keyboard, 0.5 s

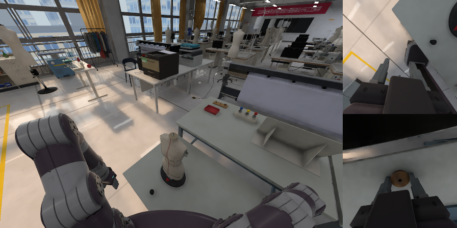R 652 928 206, 0 100 0, 73 0 -68, 51. L -334 694 254, 1 100 0, 100 -1 -8, 57. Base. Camera 943, 0 61 79, 100 0 0

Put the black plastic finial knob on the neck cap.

R> r8 x10 L> d5 r1 w1 e1
